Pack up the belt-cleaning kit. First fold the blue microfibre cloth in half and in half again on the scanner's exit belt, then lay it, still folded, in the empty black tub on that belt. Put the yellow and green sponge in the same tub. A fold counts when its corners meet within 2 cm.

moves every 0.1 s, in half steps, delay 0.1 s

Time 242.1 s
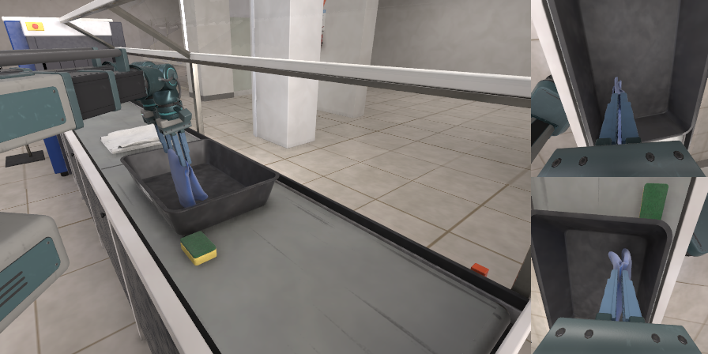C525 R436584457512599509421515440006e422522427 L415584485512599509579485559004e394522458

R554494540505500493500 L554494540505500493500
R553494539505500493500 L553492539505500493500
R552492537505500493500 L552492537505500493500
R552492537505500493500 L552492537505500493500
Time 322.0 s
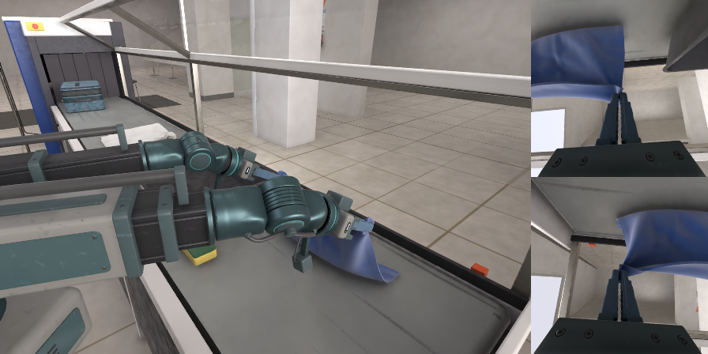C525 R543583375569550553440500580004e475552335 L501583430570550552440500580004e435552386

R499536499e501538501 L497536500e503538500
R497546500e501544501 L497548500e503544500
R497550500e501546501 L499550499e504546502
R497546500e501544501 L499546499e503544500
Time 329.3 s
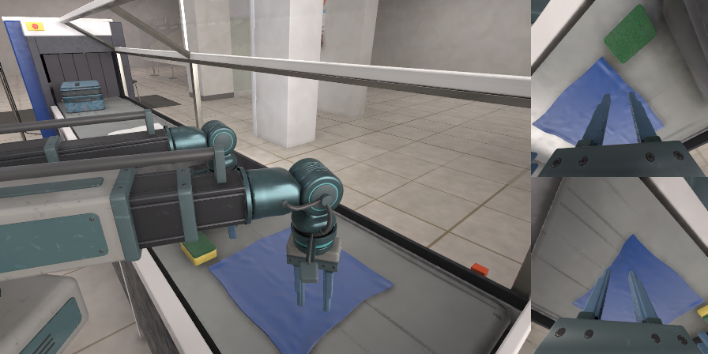C525 R515610352507600506404505528034e486547340 L473610408507600505500495600034e446547393

R516496518494464500500 L519498515501536504500
R516496518497464500500 L519498515501536504500
R517496517497464500500 L520496514500536503500
R519496518496464501500 L520496514500536503500
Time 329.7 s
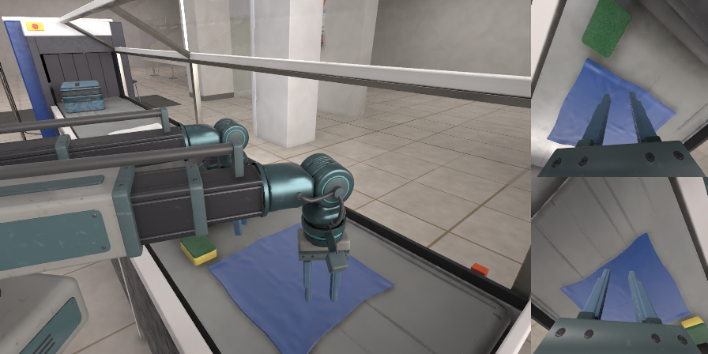C525 R520610356505600504400505497034e492547345 L479610412504600503531495595034e453547398

R517496519496464501500 L520496514500536503500
R519496518497464503500 L520496514500536503500
R517496517499464501500 L520496514500536503500
R516496518499464501500 L520496514500536503500
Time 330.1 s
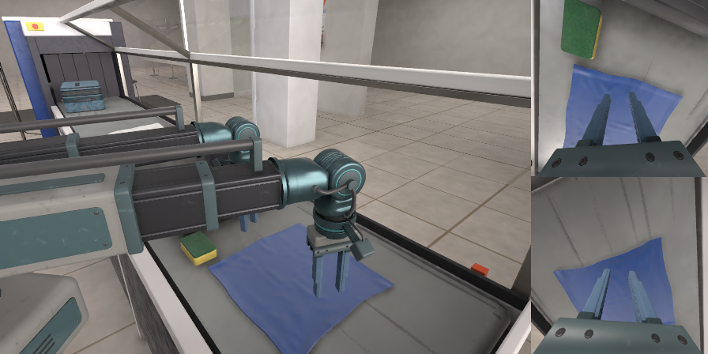C525 R524610360503600502404503474034e497547349 L483610415503600502553497585034e458547401

R516496518497464503500 L520496514500536503500
R517496519497462503500 L520496514500536503500
R516496518499466501500 L518496514500532503500
R511496512499476501500 L512496511499526501500
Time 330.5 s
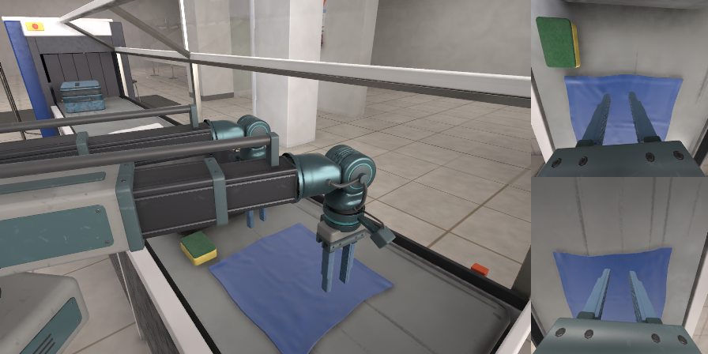C525 R528610364501600501415501448034e503547354 L488610418501600501574498568034e464547405

R507496507500484500500 L508496506499516501500
hold
R499496499500498500500 L499496499500502500500
hold
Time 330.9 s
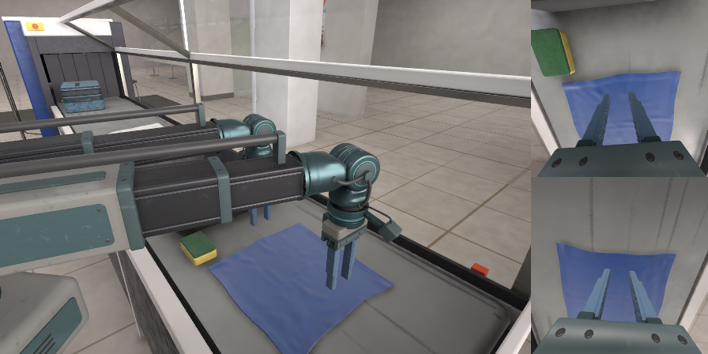C525 R529610366500600500420500440034e505547356 L489610420500600500580500560034e467547407

R499496499
hold
R500496500 L500496500
R508496506 L499496508
R519496513 L503496519
R518496511 L502496517
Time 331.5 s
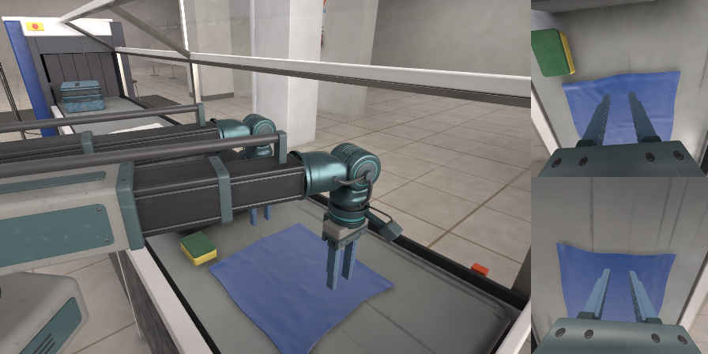C525 R530610366500600500420500440034e506547356 L489610420500600500580500560034e467547408

hold
hold
hold
hold
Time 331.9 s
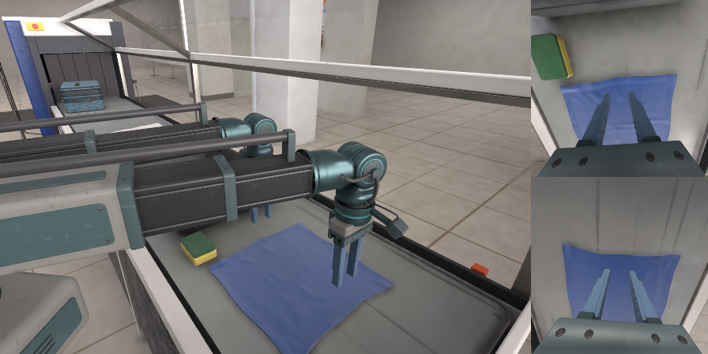C525 R532610367500600500420500440034e508547358 L490610422500600500580500560034e467547410

hold
R497498500 L499498499
R497508500e500514500 L499510499e503514500
R499526499e500530500 L499526499e503530500
R499542499e501542499 L497542500e501542501
R499552499e501546499 L497552500e501546501
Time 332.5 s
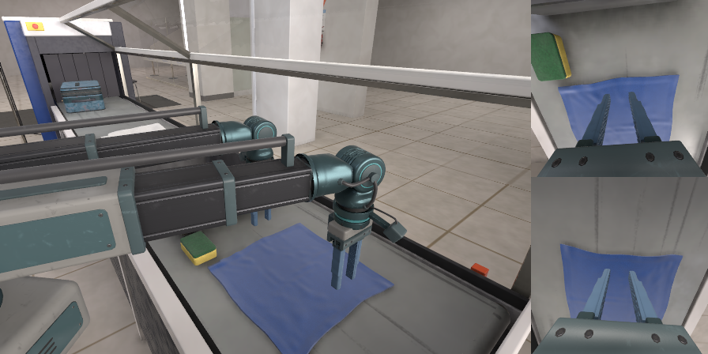C525 R532613367500600500420500440034e508550358 L490613422500600500580500560034e468550410

R499554499e500544500 L497554500e501544501
R499552499e500544500 L499554499e503544500
R499552499e500544500 L499552499e503544500
R497548500e500544500 L499548499e503544500
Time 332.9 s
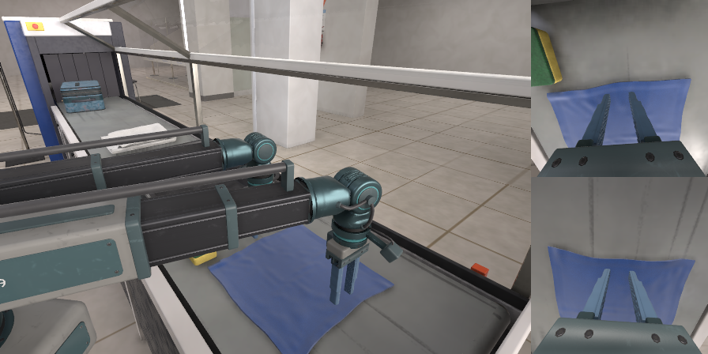C525 R532623367500600500420500440034e508560358 L490623423500600500580500560034e467560410

R497536500e500540500 L499536499e503540500
hold
R499500499 L499500499
hold
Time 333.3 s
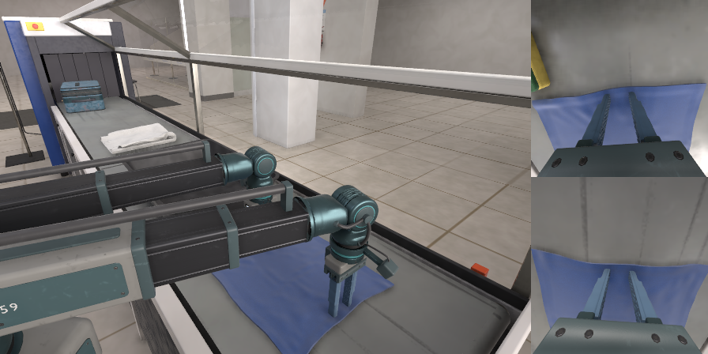C525 R532631367500600500420500440034e508568358 L490631422500600500580500560034e468568410

hold
R499496499500500500490 L500498500500500500490
R499496499500500500490 L500498500500500500490
R499496499500500500490 L499498499500500500490
hold
R499496499500500500490 L500498500500500500490
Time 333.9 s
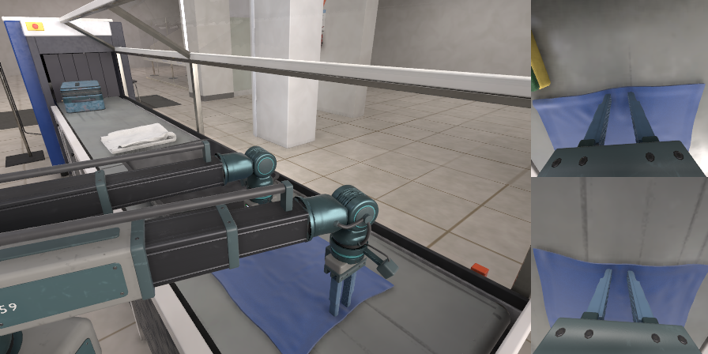C525 R532631367500600500420500440024e508568358 L490631422500600500580500560024e468568410

R500496500500500500490 L499498501500500500490
R500496500500500500491 L499498501500500500490
R500496500500500500492 L499498501500500500490
R499496499500500500495
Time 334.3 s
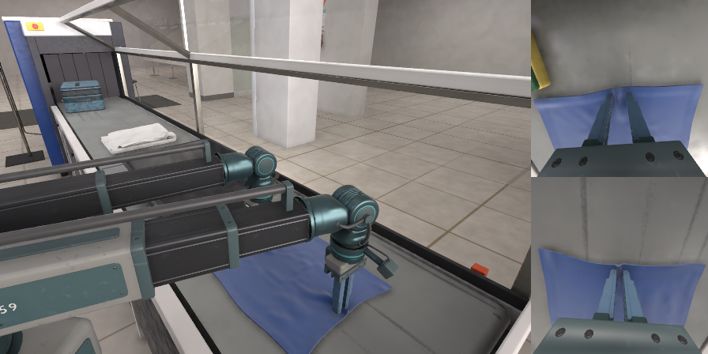C525 R532631367500600500420500440007e509568358 L490631422500600500580500560024e468568410

hold
hold
hold
L500496500501500499490
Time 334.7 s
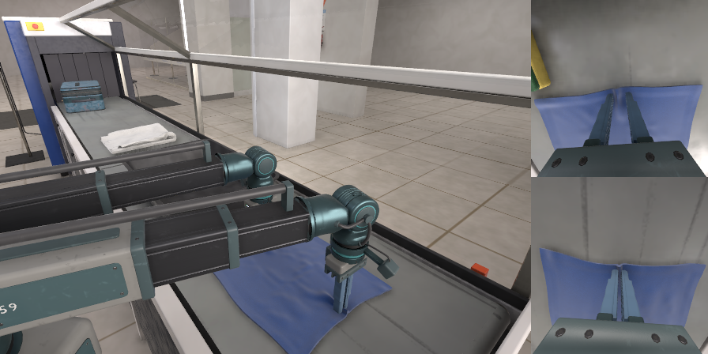C525 R532631367500600500420500440005e509568358 L490631422500600500580500560015e468568410

R497496500500500500490 L499496499500500500493
L499498499500500500494
hold
hold
hold
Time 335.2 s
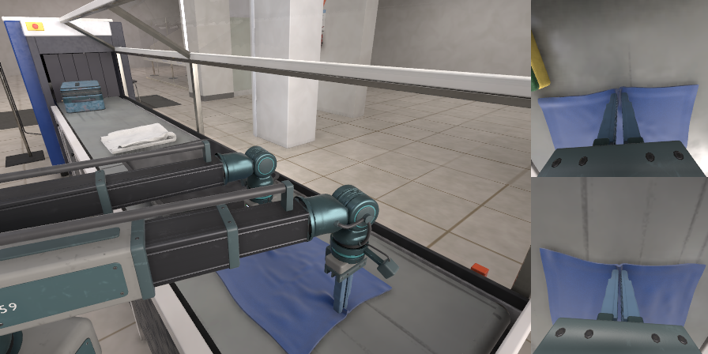C525 R532631367500600500420500440004e509568358 L490631422500600501580500560007e468568410

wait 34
R499496501513500494500 L497496500512500495500
R500494503525498489500 L496494501523498487500
R501490504529496485500 L496490501529496485500
R504484510529496485500 L494484502531494486500
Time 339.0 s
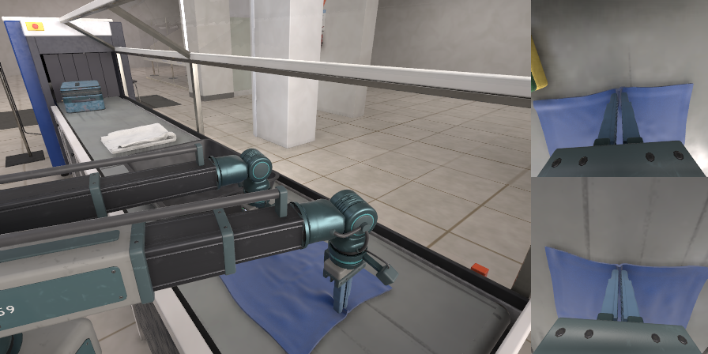C525 R532630368505599511421511440004e506568353 L489630422506599511579489560006e465568405

R506480513529494485500 L494480502529494485500
R506476513528492486500 L491476502526494485500
R504482507518496490500 L493482501518496490500
hold
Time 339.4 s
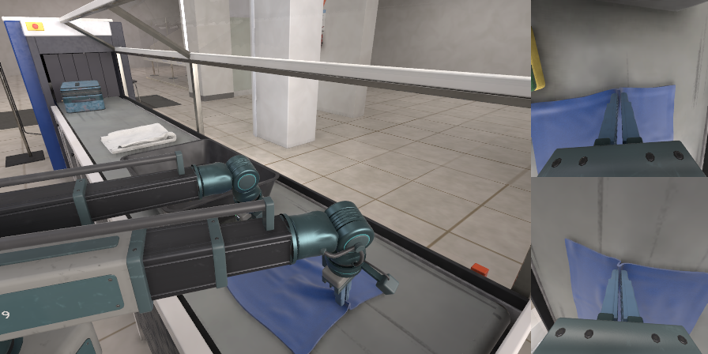C525 R534627370514594532426531441004e500568343 L488627423515594532574468559005e456568392

hold
R497496500
hold
hold
R501488504509496495500 L497490500507498496500
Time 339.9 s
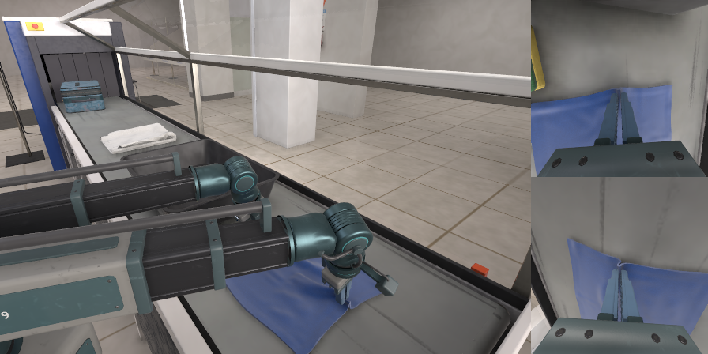C525 R534627371515594532426532441004e500568343 L488627423515593532574468559005e456568392

R505476514519492488500 L493478501519492488500
R509466519525490483500 L489468502525490483500
R510462523527490482500 L487462503527490482500
R510458526527490479500 L489458502527490482500
